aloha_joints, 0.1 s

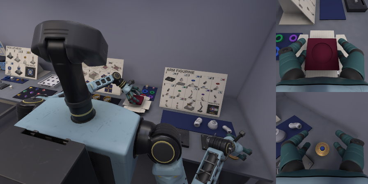R joints -26 17 41 122 3 -56 120, 362 -611 76, 54 -66 -53, -77 -64 0, 68, tips 19 -42 131, 19 42 131, -19 42 131, -19 -42 131. L joints 67 12 -64 41 109 -69 12, 608 -9 84, -1 -77 -64, -100 2 -1, 82, tips 19 49 131, 19 -49 131, -19 -49 131, -19 50 131. Torso joints 652. Base. Camera -192 -232 720, 79 22 -57, 27 -96 0
[1.166, 0.205, -1.123, 0.714, 1.898, -1.198, 0.208, 0.73, 0.019, 0.049, 0.131, 0.019, -0.049, 0.131, -0.019, -0.049, 0.131, -0.019, 0.050, 0.131, -0.453, 0.289, 0.719, 2.126, 0.058, -0.982, 2.103, 0.61, 0.019, -0.042, 0.131, 0.019, 0.042, 0.131, -0.019, 0.042, 0.131, -0.019, -0.042, 0.131, 0.652, 0.000, 0.000, 0.000]

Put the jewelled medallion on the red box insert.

[1.150, 0.181, -1.122, 0.665, 1.900, -1.189, 0.167, 0.73, 0.019, 0.049, 0.131, 0.019, -0.049, 0.131, -0.019, -0.027, 0.130, -0.019, 0.026, 0.131, -0.453, 0.255, 0.686, 2.053, 0.012, -0.896, 2.128, 0.61, 0.019, -0.042, 0.131, 0.019, 0.041, 0.131, -0.019, 0.042, 0.131, -0.019, -0.042, 0.131, 0.652, 0.000, 0.000, 0.000]
